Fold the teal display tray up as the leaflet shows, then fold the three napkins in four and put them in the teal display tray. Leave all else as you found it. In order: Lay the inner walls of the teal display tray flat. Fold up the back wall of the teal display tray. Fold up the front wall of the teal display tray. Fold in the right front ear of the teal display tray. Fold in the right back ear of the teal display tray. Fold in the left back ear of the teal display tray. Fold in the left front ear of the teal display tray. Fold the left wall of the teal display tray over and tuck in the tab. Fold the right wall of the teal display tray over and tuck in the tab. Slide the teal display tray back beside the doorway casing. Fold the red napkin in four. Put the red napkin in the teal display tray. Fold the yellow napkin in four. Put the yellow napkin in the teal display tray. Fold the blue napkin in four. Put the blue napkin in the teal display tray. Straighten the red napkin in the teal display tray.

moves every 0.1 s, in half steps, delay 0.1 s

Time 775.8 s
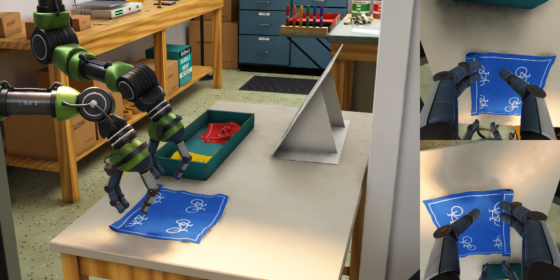C520 R456644544500600500406500534033t500474645i512524647m488524646e352575547 L472644589500600500594500466032t500525646i512476647m488476646e391575653

hold
hold
R496498501
hold
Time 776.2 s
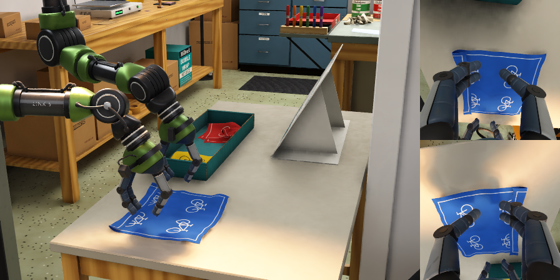C520 R461645543499600501406499534033t500474645i512524647m488524646e359575547 L476644586499600500594501466032t500525646i512476647m488476646e396575648

hold
hold
hold
R500500500
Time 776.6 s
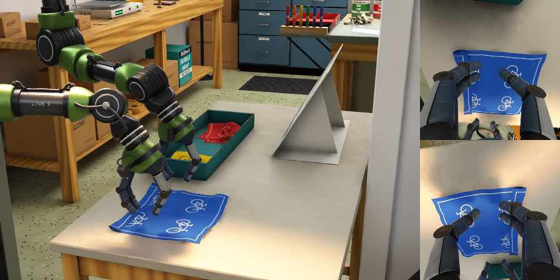C520 R461645542499600501406499534033t500474645i512524647m488524646e359575547 L476644587499600500594501466032t500525646i512476647m488476646e396575648

hold
R498500500
hold
hold
R500504500 L500504500
